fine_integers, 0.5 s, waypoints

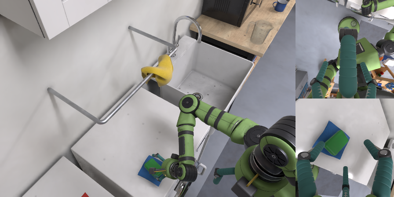R 397 -321 968, 35 -54 -77, 41 -65 64, 97. L 287 -14 1492, 0 0 -100, 0 -100 0, 102. Camera 521 117 2033, -10 -62 -78, -99 16 0
39732,-32095,96782,23624,6896,2643,9733,28653,-1419,149179,31379,30,-13,10200

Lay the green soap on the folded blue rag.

37618,-29891,103637,26115,7640,1845,9734,28613,-1466,149193,31380,32,0,10200
